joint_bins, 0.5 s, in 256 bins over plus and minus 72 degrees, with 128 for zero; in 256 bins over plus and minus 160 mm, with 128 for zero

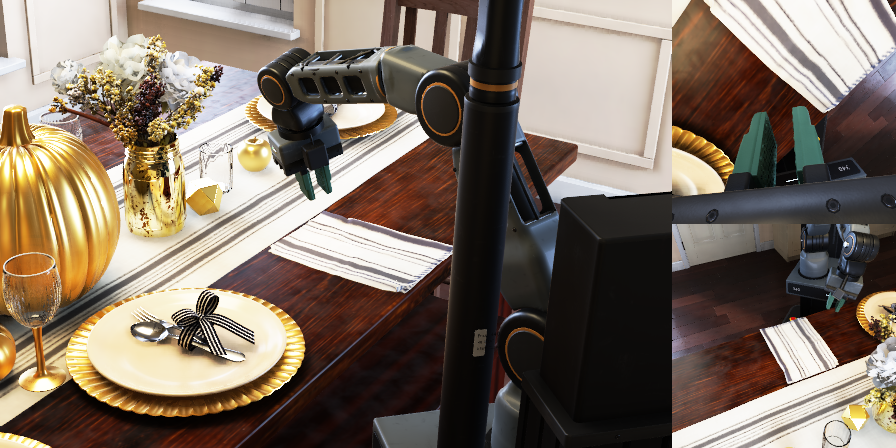R joints -29 28 79 -16 75 23, 531 198 919, 12 -25 -96, 16 -95 26, 18. Torso joints 335. Camera -1000 560 1620, 87 -23 -44, -24 -97 3

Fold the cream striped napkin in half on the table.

126 105 161 127 119 133 48 128
